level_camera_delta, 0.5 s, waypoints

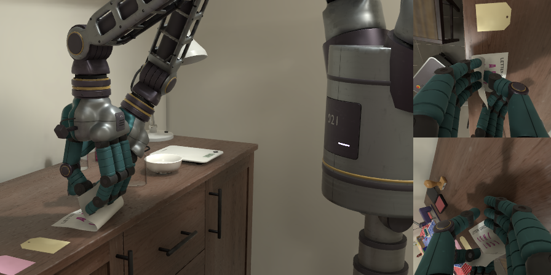R -314 401 1240, -55 82 -16, 74 57 36, 9, tips 0 -20 232, 37 17 235, 0 17 235, -37 18 235. L -252 375 1105, 0 100 0, -93 0 38, 0, tips 0 14 230, 37 -13 234, 0 -12 231, -37 -13 234. Camera 438, 0 21 98, 100 -1 0

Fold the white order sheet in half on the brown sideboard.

R501504501501500501501t500500500i500500500m500500500r500514504 L494500500500499501520t500515502i500489500m500486504r500489500
